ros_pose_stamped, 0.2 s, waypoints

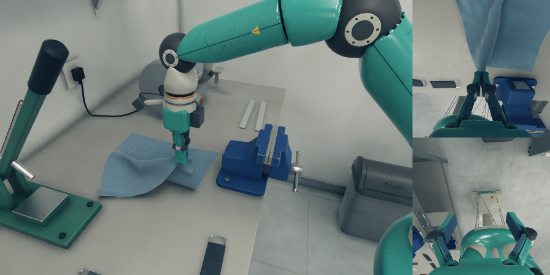R 500 76 1130, 0 0 -100, 0 -100 0, 96. L 67 713 1022, -4 -1 -100, 100 0 -4, 2. Camera -375 518 1418, 78 24 -58, 31 -95 2
right_pose: {position: {x: 0.5002, y: 0.0760, z: 1.1301}, orientation: {x: -1.000, y: 0.000, z: 0.000, w: 0.000}}
right_gripper: {position: 0.0960}
left_pose: {position: {x: 0.0674, y: 0.7134, z: 1.0220}, orientation: {x: -0.707, y: -0.707, z: 0.018, w: 0.010}}
left_gripper: {position: 0.0018}

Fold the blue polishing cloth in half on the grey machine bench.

right_pose: {position: {x: 0.5002, y: 0.0764, z: 1.1301}, orientation: {x: -1.000, y: 0.000, z: 0.000, w: 0.000}}
left_pose: {position: {x: 0.0872, y: 0.7121, z: 1.0249}, orientation: {x: -0.685, y: -0.727, z: 0.040, w: 0.023}}
left_gripper: {position: 0.0000}
